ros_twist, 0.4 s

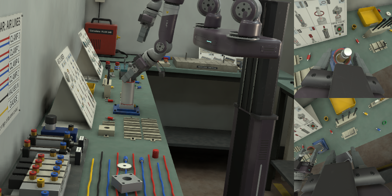R 336 -329 313, 23 -12 -97, -45 -89 0, 50. L 435 -126 157, 52 -44 -73, -64 -77 0, 70. Base. Camera 926 1858 543, -28 -93 -22, -96 26 9

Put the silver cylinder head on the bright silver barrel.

right_twist: {linear: {x: 0.000, y: 0.000, z: 0.000}, angular: {x: 0.00, y: 0.00, z: 0.00}}
right_gripper: {position: 0.050}
left_twist: {linear: {x: -0.057, y: 0.059, z: 0.045}, angular: {x: -0.01, y: 0.04, z: 0.07}}
left_gripper: {position: 0.070}
cmd_vel: {linear: {x: 0.000, y: 0.000}, angular: {z: 0.000}}
